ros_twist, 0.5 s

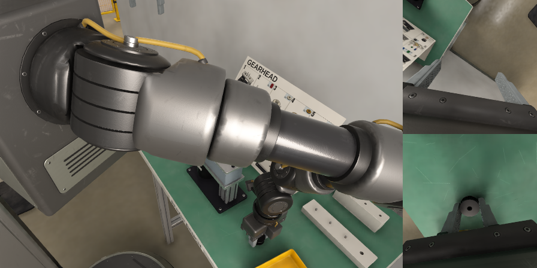R 292 -406 835, 0 0 -100, 92 -40 0, 35. L 582 188 1256, 0 0 -100, 0 100 0, 110. Base. Camera -92 -473 1554, 61 41 -68, 55 -83 0

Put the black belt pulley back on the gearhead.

right_twist: {linear: {x: 0.001, y: 0.002, z: 0.088}, angular: {x: 0.00, y: 0.00, z: 0.00}}
right_gripper: {position: 0.026}
left_twist: {linear: {x: 0.000, y: 0.000, z: 0.000}, angular: {x: 0.00, y: 0.00, z: 0.00}}
left_gripper: {position: 0.110}
cmd_vel: {linear: {x: 0.000, y: 0.000}, angular: {z: 0.000}}
